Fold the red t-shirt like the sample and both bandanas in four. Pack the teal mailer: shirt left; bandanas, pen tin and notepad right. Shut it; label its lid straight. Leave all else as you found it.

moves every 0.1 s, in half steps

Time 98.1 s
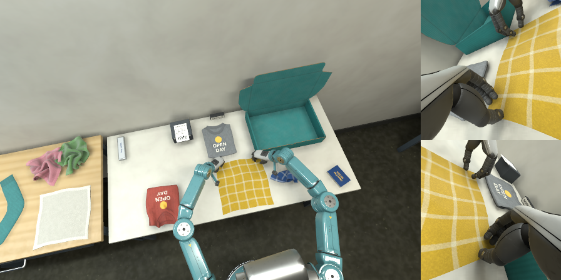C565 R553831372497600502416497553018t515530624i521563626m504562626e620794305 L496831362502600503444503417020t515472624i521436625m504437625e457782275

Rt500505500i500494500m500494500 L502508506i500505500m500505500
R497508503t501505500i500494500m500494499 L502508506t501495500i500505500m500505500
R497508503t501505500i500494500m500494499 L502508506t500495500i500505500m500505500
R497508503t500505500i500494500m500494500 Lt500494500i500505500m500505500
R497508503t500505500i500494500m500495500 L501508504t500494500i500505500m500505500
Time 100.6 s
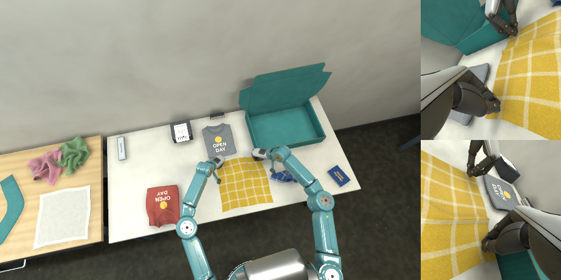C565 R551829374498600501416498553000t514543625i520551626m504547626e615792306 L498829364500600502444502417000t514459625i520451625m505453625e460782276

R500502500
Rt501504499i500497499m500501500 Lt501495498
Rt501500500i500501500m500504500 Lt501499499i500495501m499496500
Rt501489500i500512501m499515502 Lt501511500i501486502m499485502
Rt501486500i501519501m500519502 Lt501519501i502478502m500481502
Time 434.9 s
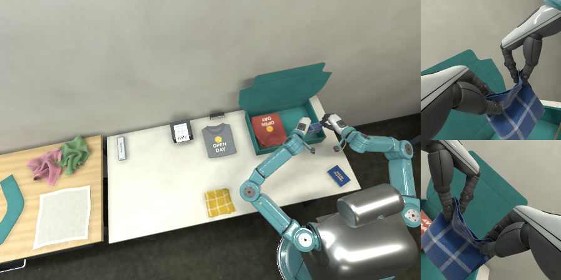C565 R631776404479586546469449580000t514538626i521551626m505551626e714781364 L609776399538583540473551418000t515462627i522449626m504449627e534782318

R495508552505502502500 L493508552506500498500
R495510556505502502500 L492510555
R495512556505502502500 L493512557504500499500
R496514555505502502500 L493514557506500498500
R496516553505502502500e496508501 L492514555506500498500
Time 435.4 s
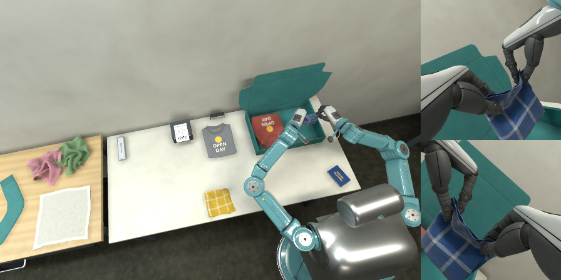C565 R629779419478584550472445579000t514538626i521551626m505551626e712784365 L607779414540581543474555421000t515462627i522449626m504449627e539785324

R494516554505502502500 L491514553506500498500
R493514552505502502500 L491516551e522506517
R493518552505502502500 L491516551506500498500e525504518
R493520552505502502500 L491518553506500500500
R493522552505500502500 L491522553506500500500
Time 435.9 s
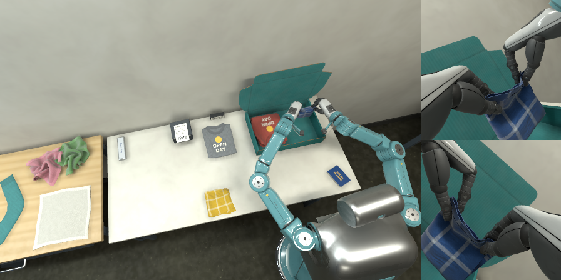C565 R627783433478581554474442577000t514538626i521551626m505551626e709787365 L605783429541579546474558423000t515462627i522449626m504449627e546787329

R491526553505500502500 L489526554506500498500
R489528554505502502500 L487528553
R490530549507502501500 L487530548504500499500
R490532545 L488532546506498498500
R490536541504502500500 L489534541506498500500
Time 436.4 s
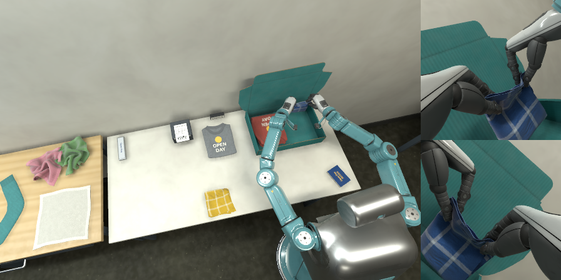C565 R624791446477579557475439575000t514538626i521551626m505551626e702791365 L602791442543576549475562426000t515462627i522449626m504449627e557792335

R493538537 L491538536
R495542530503502501500 L493540531
R497544525 L495544526
R497538519501502502500 L495538519
R498528512500502500500e494506500 L496528512
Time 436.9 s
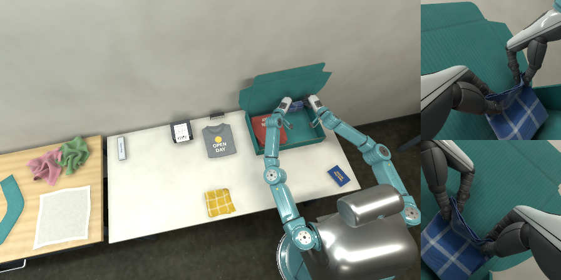C565 R623802453478578559477437574000t514538626i521551626m505551626e698796365 L601802449542576550475563426000t515462627i522449626m504449627e567795338

R498514505 L498516505
hold
R500500500
hold
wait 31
R501504497 L501504497
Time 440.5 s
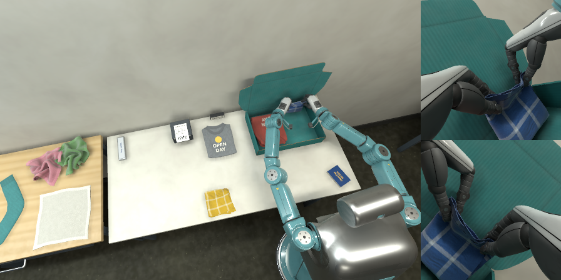C565 R623803453478578559476437574000t514538626i521551626m505551626e697796365 L600803449542576550475563426000t515462627i522449626m504449627e568795339

R502510495 L501508493
R504516490498500501500 L500514489498500501500
R504518483497500499500 L500518485
R505518481495500498500 L505518481496500500500
R504518479495500498500 L504518477494500500500
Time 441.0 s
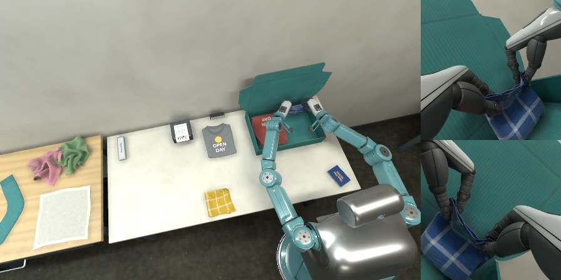C565 R623807449479579557476439576000t514538626i521551626m505551626e700799365 L601807446542577548475561425000t515462627i522449626m504449627e562800336

R504516479495500498500 L504516477494500502500e467502487
R504516479493500499500 L505516476494502502500
R504516479492500497500 L504516477493502503500
R504518479492500497500 L504518479491500504500
R505520481490500497500 L504518479491500504500
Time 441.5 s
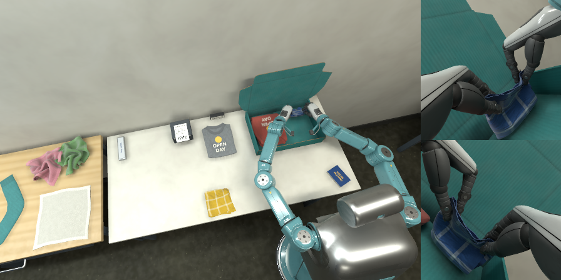C565 R625812443480583552475445579000t514538626i521551626m505551626e703801365 L603812439540581543473555421000t515462627i522449626m504449627e555801333

R505520481490500497500 L504518479490500502500
R503520481490500497500 L503520481492500501500
R504520483492502497500 L503522481493500503500
R504520483490500497500 L503522481491500504500
R503522481490500496500 L503520481489502504500
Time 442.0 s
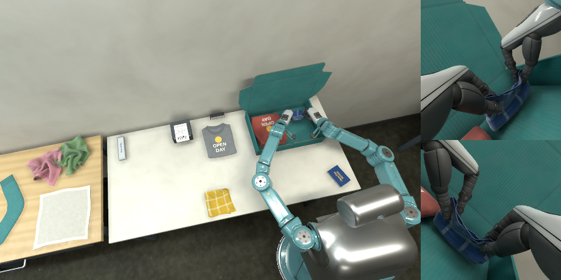C565 R626818438482588544474452584000t514538626i521551626m505551626e705803365 L604818434538585536472548417000t515462627i522449626m504449627e551801331

R504522483490500496500 L506520483489502504500
R505522485488500496500 L504522483488500503500
R505522485488500496500e504496500 L503522486488500503500
R503522486488500496500 L503524486489500504500
R504522488488500496500 L504522488487500505500
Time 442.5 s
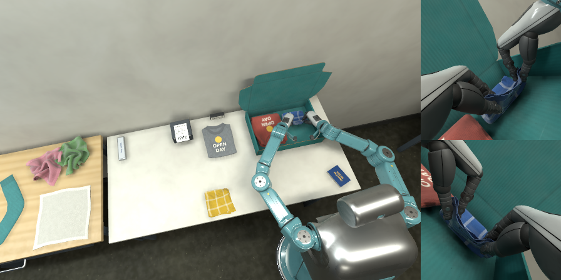C565 R627824434485593535472462588000t514538626i521551626m505551626e706803365 L605824430535590527471538412000t515462627i522449626m504449627e551801331

R502520488488500496500 L502522488487500505500
R503518492490500496500 L503516490491500504500
R502514495492500497500 L501512493493500503500
hold
L500502500
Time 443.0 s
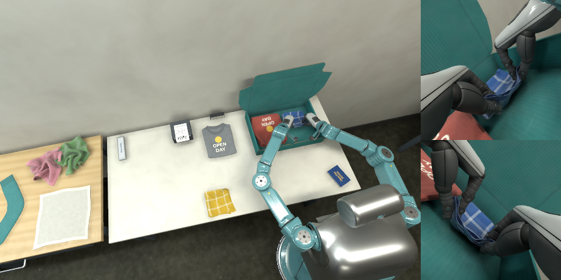C565 R627827432488595529472469591000t514538626i521551626m505551626e705803364 L605827428532592521470531410000t515462627i522449626m504449627e551801331

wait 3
Rt502515495i500492497m500497498 L499500498t501483495i499509497m500505497
R501498497t501501498i501505500m499508500 L499498498t500498498i500495500m500492499
R500498496t501485499i500518501m499517500 L500498496t500513498i499482501m500481499
R501498497t501480499i500525500m500521500 Lt500519498i500476500m500477500
R501498497t500480499i500523498m500515499 L501498497t500522498i499478499m500485499
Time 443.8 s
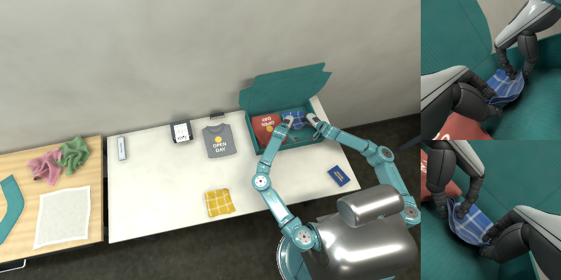C565 R627827431488595529472469591021t515528625i521563627m504565626e706803364 L605827427532592521470531410020t515470625i521437627m504434626e551801331

R500498496t500489499m500511499 L501496497t500513499i500487498m500490499
R500498496498500501500i500505499m500506500 L500496496
R499498496 L500498496498500501500t500501500
R499498498 L501498497
R499498496 L501498497
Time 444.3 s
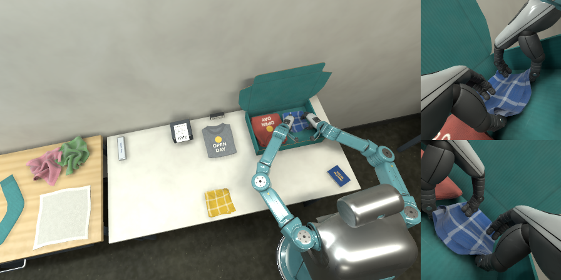C565 R627827430487595528472470591044t515517624i521577625m504576625e706803364 L605827426532593520470530410044t515483624i521424625m504424625e550801331

R500496496499500498500 L501498497
L501498497498500501500
R501498497 L501498497
R500498496498500501500 L500498496
R501494493496500500500 L501494493497500499500
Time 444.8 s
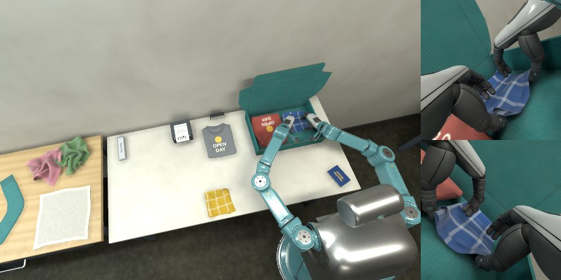C565 R628826429488596527471471591044t515517624i521576625m504576625e706803365 L606826425532593519469529409044t515483624i521424625m504424625e550800331

R502488488 L504488488496500500500
R503480486496500500500 L505478485496500501500
R504474483495500498500 L504474483496500501500
R502466484 L503468486496500501500
R503462486 L501464487e493474499
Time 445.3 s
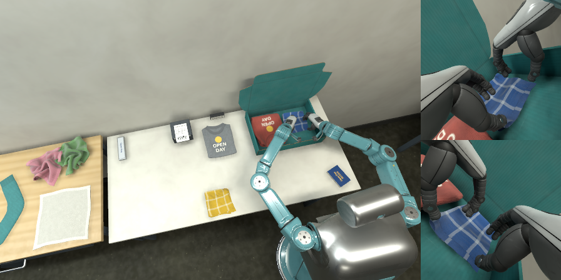C565 R628820425489597524471474592044t515517624i521576625m504576625e707800365 L606820422531594516469526408044t515483624i521424625m504424625e549797330

R503462490501500502500 L502460488502500499500e492476497
R501462493503498501500 L501462493504500499500e492482497
R502460495504498500500e505478502 L501462493504500499500e494484496
R502464495505498502500e507478501 L500462496506500498500
R500460496505498502500 L500458496506500498500
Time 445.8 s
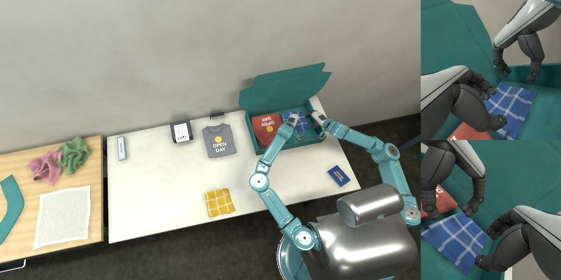C565 R629810424488596526470471591044t515517624i521576625m504576625e708795365 L607810420532593519470529409044t515483624i521424625m504424625e547792329

R500462496505498502500 L500460496506500498500
R501462497505498502500 L501464497506500498500
R501466497504498500500 L499466498
R501472497504498500500 L499470498504500499500
R500478500 L499478498
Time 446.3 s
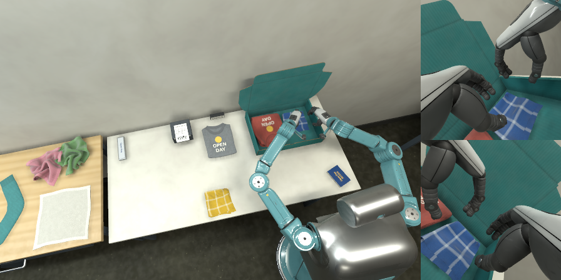C565 R629801423486594530469467589044t515517624i521576625m504576625e708791365 L607800419533591523470533411044t515483624i521424625m504424625e546788329

L500490500
R500496500
hold
R500500500
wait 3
R499500498
hold
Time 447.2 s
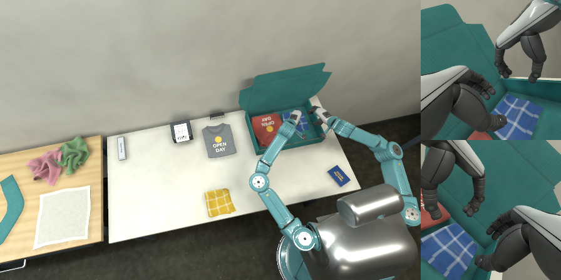C565 R629799423486594531469466589044t515517624i521576625m504576625e708790365 L607799419534591523470534411044t515483624i521424625m504424625e546788329

hold
hold
B499502500
B497506500
B494512500
R499500498 B491518500
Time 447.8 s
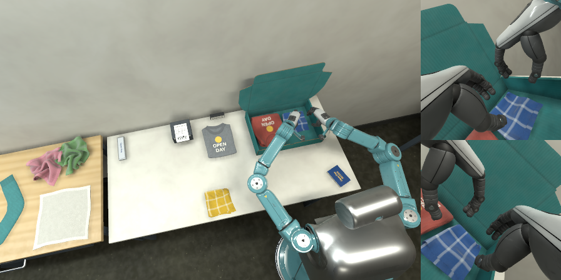C565 R626799420486594531469466589044t515517624i521576625m504576625e706790363 L604799416534591523470534411044t515483624i521424625m504424625e544788327

B488525500
B485531500
B482536500
B479541500
B477545500
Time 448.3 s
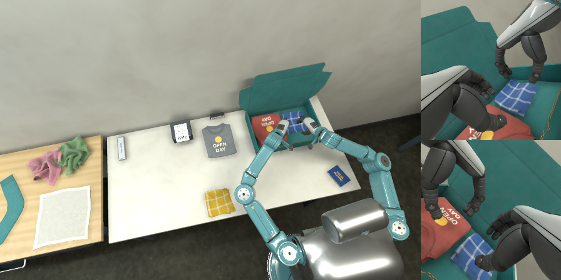C565 R609799407486594531469466589044t515517624i521576625m504576625e690790351 L587799403534591523470534411044t515483624i521424625m504424625e528788315

B476549500
B474553500
B472556500
B471559500
B470561499
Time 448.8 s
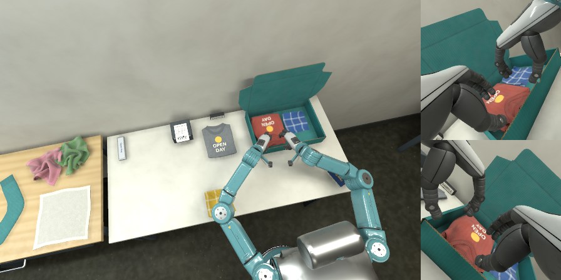C565 R581799385486594531469466589044t515517624i521576625m504576625e664790330 L559799381534591523470534411044t515483624i521424625m504424625e501788294

B469562499
B469563500
B469563500
B469562500
B470561500
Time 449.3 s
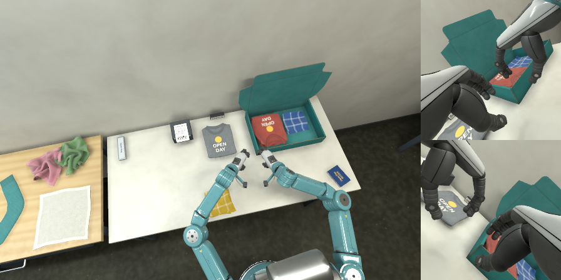C565 R551799361486594531469466589044t515517624i521576625m504576625e633790306 L529799357534591523470534411044t515483624i521424625m504424625e471788270

B471559500
B472557500
B473554500
B475550500
B477546500
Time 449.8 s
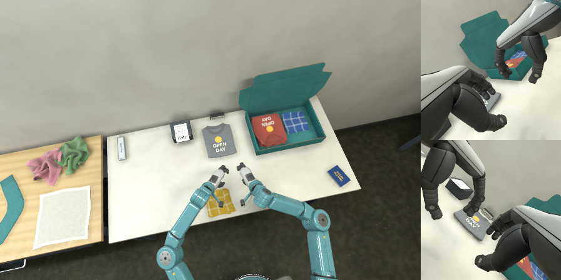C565 R524799340486594531469466589044t515517624i521576625m504576625e605790285 L502799336534591524470534411044t515483624i521424625m504424625e443788248

B480542500
B482537500
B484531500
B487525500
B490520500
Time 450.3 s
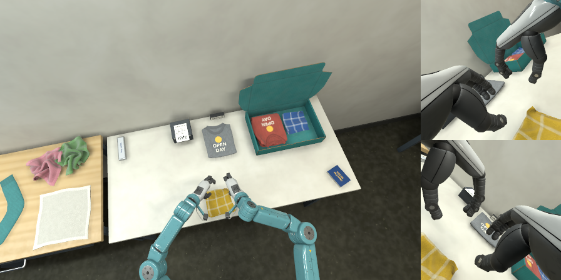C565 R508799328486594531469466589044t515517624i521576625m504576625e588790271 L486799324534591524470534411044t515483624i521424625m504424625e426788235

B494514500
B497507500
hold
hold
hold
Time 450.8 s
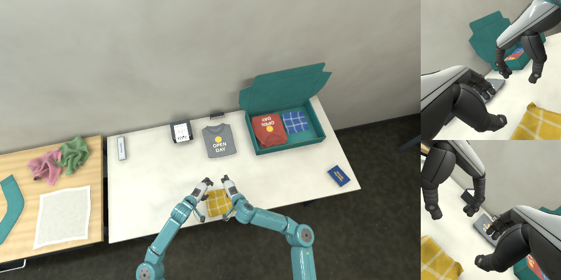C565 R506799326486594531469466589044t515517624i521576625m504576625e585790269 L484799323534591523470534411044t515483624i521424625m504424625e423788233

hold
R510500487504496500500t500498500i500502500m500503500 L501504497499502503500
R520502475508494503500t500493500i500508500m500508500 L504508494496504506500
R531502459514490507500t500491500i500510500m500510500 L507512491493504509500
R537504448518486508500 L508514488492506512500
